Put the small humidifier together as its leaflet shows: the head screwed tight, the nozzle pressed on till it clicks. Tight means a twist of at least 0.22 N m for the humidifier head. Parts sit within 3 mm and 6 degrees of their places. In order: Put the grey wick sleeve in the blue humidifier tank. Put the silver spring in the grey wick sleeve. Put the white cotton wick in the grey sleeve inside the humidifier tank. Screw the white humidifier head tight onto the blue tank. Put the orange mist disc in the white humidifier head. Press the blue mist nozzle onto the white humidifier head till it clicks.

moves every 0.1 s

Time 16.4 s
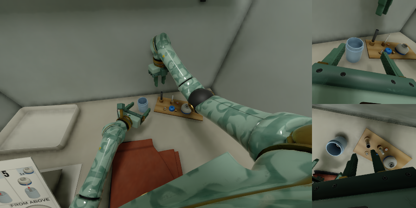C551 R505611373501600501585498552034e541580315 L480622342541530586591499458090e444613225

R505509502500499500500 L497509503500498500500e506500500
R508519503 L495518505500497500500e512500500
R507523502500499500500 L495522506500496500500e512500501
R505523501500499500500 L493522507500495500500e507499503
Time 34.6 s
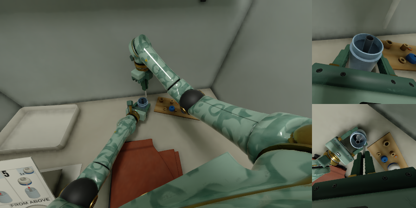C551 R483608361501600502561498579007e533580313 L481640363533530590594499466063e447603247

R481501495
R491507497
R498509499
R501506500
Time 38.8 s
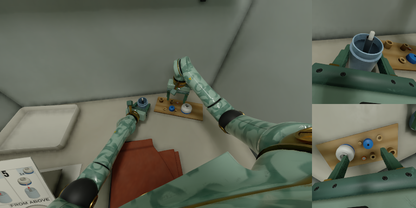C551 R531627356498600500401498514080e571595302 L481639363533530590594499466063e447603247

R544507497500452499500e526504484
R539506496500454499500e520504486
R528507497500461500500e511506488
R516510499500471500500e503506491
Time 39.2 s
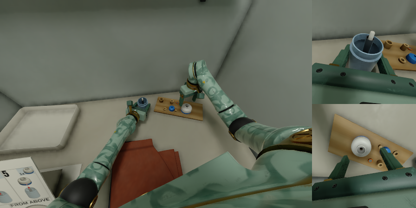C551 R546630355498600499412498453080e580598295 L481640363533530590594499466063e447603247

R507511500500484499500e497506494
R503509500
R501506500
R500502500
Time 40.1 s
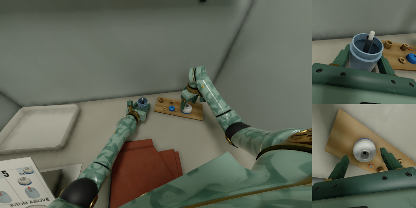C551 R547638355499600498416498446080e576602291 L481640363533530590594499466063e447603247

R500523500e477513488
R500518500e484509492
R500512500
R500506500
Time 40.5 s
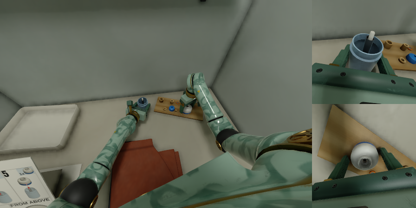C551 R548646355499600498416498446080e568606288 L481639362533530590594499466063e447603247

hold
hold
hold
hold
R500499500500500500460
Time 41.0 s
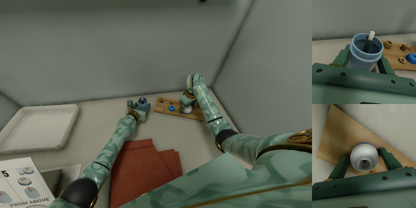C551 R547647355499600499416498446077e568606287 L481639363533530590594499466063e447603247

R500500500500500500460
R500500500500500500460
R500500500500500500490
R500500500500500500490
R500500500500500500490
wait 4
R497489500500496500500
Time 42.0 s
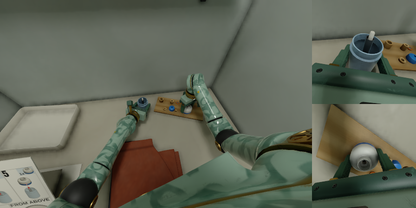C551 R547646355499600498417498445062e568606287 L481639363533530590594499466063e447603247

R491480501500490500500
R477480501500484500500
R464483501500480500500
R456483502500478500500
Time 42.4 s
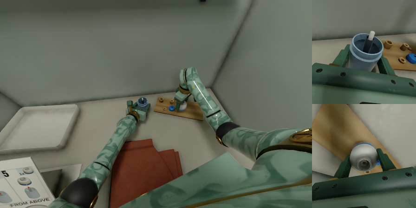C551 R535638356500600499433499425062e569603293 L481639363533530590594499466063e447603247

R453482503499477501500
R452481504499477501500
R451481504500477501500
R451481504500476501500
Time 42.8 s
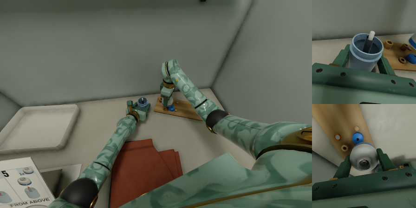C551 R514630357500600498464498407062e560596303 L481639363533530590594499466063e447603247

R452482503500477501500
R452482502501477500500e464484512
R451482502501477500500e460483510
R453483502500478501500e459482507
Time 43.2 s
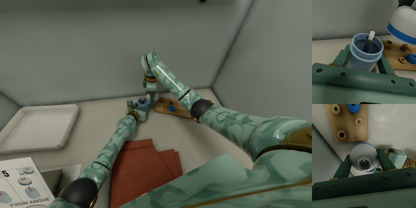C551 R493622359501600498498498400062e544589309 L481640363533530590594499466063e447603247

R457485502500478501500e462482504
R467492502501481501500e469487500
R479501501501485500500e478495496
R490507501500492500500e486501494
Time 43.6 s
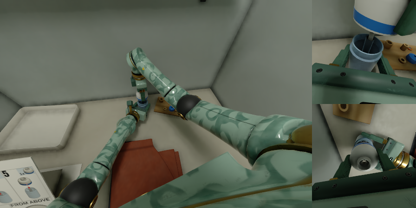C551 R480620359501600498525498403062e530583310 L481639363533530590594499466063e447603247

R498509500e493504493
R500506499
hold
hold
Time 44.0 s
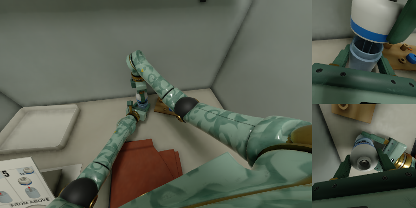C551 R480622359501600498525498403062e528584308 L481640363533530590594499466063e447603247

R500507501
R500515501
R500517500
R500515500e493508490
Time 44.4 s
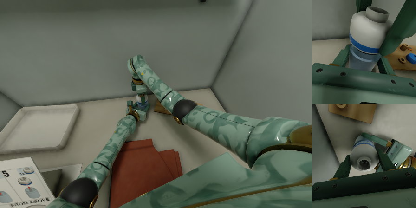C551 R480628360501600498525498403062e527585306 L481640363533530590594499466063e447603247

R500512500e493506490
R500509499
R500505500
hold
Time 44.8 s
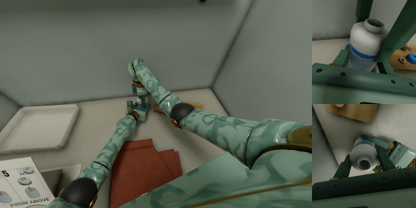C551 R480631360501600498525498403062e524587304 L481640363533530590594499466063e447603247

hold
R500501500500522500504
R500502500500544500500
R500502501501552500500
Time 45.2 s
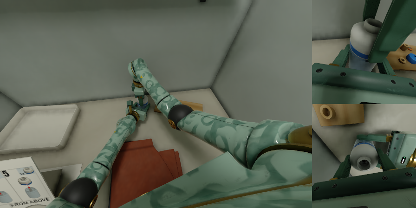C551 R480631359500600498483498402062e522587302 L481640363533530590594499466063e447603247

R500502501500553500500
R500502501500553500500
R500502501501553500500e491500493
R500502501501553500500
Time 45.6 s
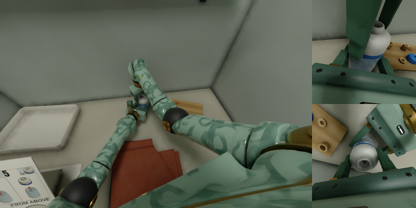C551 R480632359499600498418498443062e518587299 L481640363533530590594499466063e447603248

R501502502500554500500
R501502502500554500500e495500497
R501502501500553500500e499501499
R501502501500553500500e501501500
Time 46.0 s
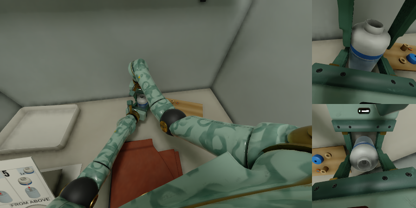C551 R480632359498600499402498520062e515587297 L481640363532530590594499466063e447603247

R501502501500554499500e500501500
R502502501500554499500e501501500
R502502501500553500500e500500499
R502502501500553500500e500500500
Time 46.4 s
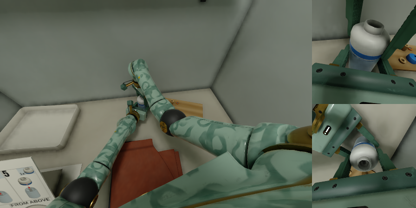C551 R480632359498600501446498584062e515587297 L482640363532530590594500466063e447603247

R502502501500554500500e501500501
R502502501500554500500e500500500
R502502501500553500500e501501501
R502502501500553499500e500501500
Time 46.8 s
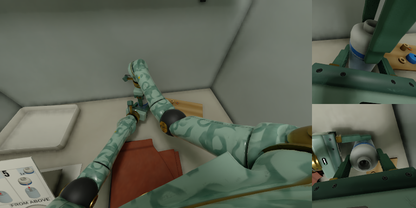C551 R480632360499600502523498597062e515587297 L482640363533530590594500466063e447602247

R502501501500554500500e501500501
R502502501500554500500e501500500
R502502500500553500500e501500500
R501502500500553500500
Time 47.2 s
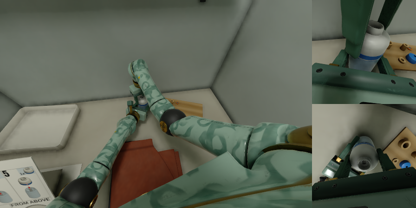C551 R480632360501600501586499551062e515587297 L482640363533530590594499466063e447603247

R500502500500549500500e494499497
R500502500500532500500
hold
hold
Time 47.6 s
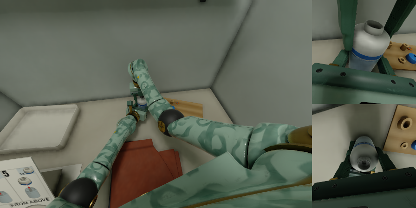C551 R480632360501600501599498515062e513586296 L481640363533530590594499466063e447603247

hold
R501502500500501500514
hold
R500501500
hold
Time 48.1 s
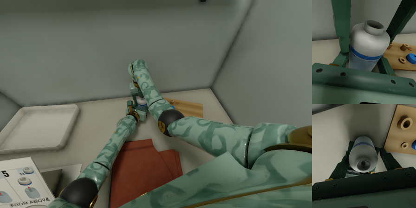C551 R480632360502600501599498515076e513586296 L481640363533530590594499466063e447603247

R500499500500488500500
R500499500500467500500
R500499500500453500500
R501500500500450500500e511504506
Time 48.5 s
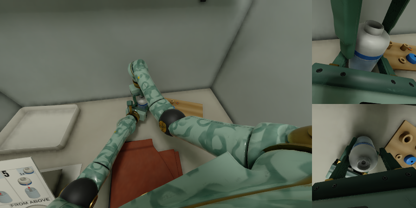C551 R480632360501600501584498555076e515586297 L481640363533530590594499466063e447603247

R500500500500450500500
R501500500500449500500
R500500499500448500500e511501506
R500500499500449500500
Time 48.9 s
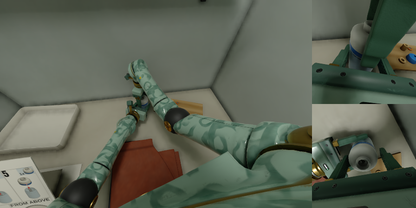C551 R480632360500600502522498598076e520588300 L481640363533530590594499466063e447603247

R500500500500449500500
R500500500500449500500e511500509
R500500500499449500500
R501500500499449500500e506499505
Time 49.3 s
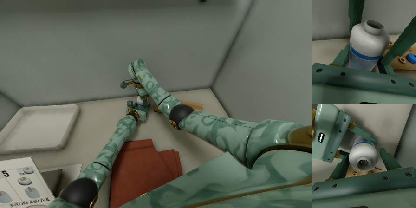C551 R480632359499600501447499584076e524587303 L481640363533530590594499466063e447603247

R500499500500449501500e501500500
R500499500500449501500
R500500500500449500500e502500501
R500500500500449500500e499501500
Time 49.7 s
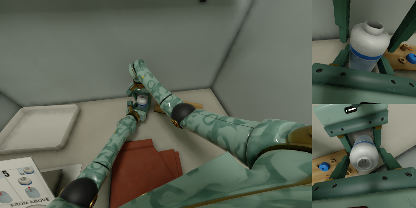C551 R480632359499600500403499523076e525587304 L481640363533530590594499466063e447603247

R499499500500449500500e499500499
R500499500500449500500e500499500
R500500500500449500500e500500500
R500500500500449500500e499500499
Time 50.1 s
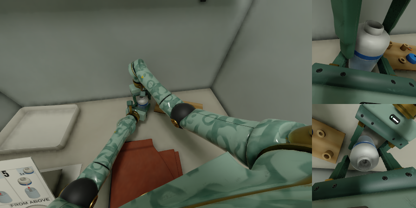C551 R480632359499600499415499447076e525587304 L481639363533530590594499466063e447603247

R500500500500450500500e499500499
R500500500500449500500e501500500
R501500500500449500500e501500500
R501499500500449500500e499500499
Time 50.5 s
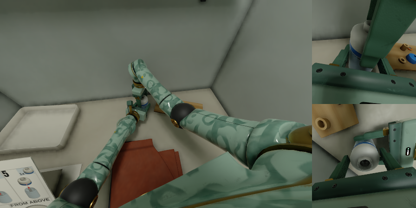C551 R480632360501600499477499403076e525587304 L481640363533530590594499466063e447603247

R500499499500449500500e499500499
R500500499500449500500
R500500500499461500500
R500500500499481500500
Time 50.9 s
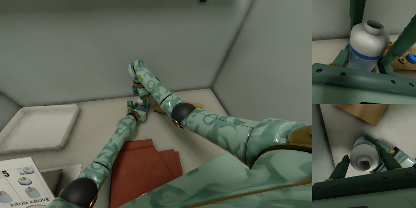C551 R480632360502600499546498411076e526587305 L481640363533530590594499466063e447603247

hold
hold
hold
R500500500500500500494
hold
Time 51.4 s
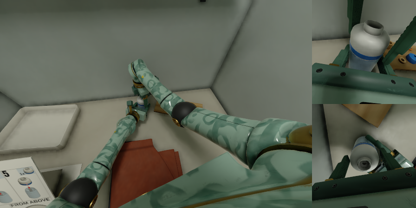C551 R480632360502600499550498413072e526586305 L481640363533530590594499466063e447603247

R500499500500500500494
hold
R501500500500501500494
hold
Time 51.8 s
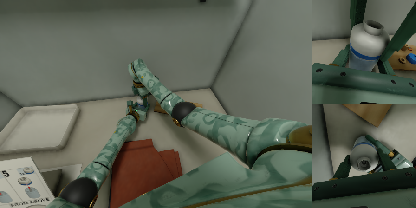C551 R480632360502600498549498413063e526586305 L481640363533530590594499466063e447603247

R500500500
hold
R500500500501512500494
R500500500501533500500
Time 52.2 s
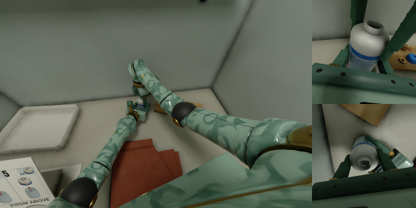C551 R480632360501600498543498410063e526587304 L481640363533530590594499466063e447603247

R500500500500547500500
R500500501500552500500
R500501501501552500500
R500501501501552500500
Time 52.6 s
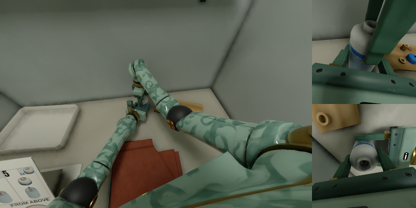C551 R480632359500600497469498405063e521587301 L481640363533530590594499466063e447603247

R500501501501552500500
R500500501501553500500
R500500501501553499500
R500500501501552499500e494499496
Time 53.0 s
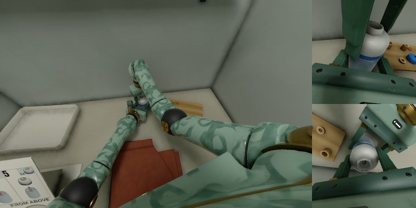C551 R480632359499600498410498457063e516587297 L481640363533530590594499466063e447602247

R500500501501552500500e499501499
R501500502501553500500e501501501
R501500502500552499500e501499501
R501500502500552499500e501500501
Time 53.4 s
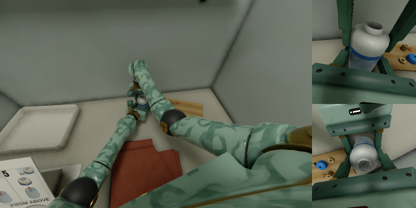C551 R480632359498600499406498534063e516587297 L482640363533530590594499466063e447602247

R501500501501552500500
R501500501501552500500e500500499
R501500501500552499500e503499502
R501500501500552500500e501499502
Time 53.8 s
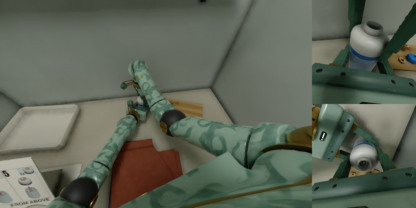C551 R480633359498600501458498591063e515587297 L482640363533530590594499466063e447603247

R501500501500553500500e501500501
R501500500500552500500e500500501
R501500500500552500500e501500501
R500500500500552500500e499499500
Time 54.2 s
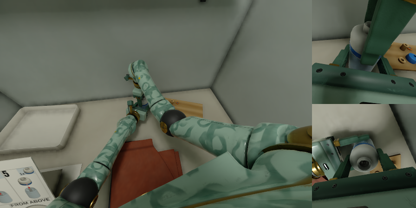C551 R480633360500600502537498593063e515587297 L482640363533530590594500466063e447603247

R500500500500547500500e500500502
R500500500500537500500
R501500500500531500500
R501500500500530500500
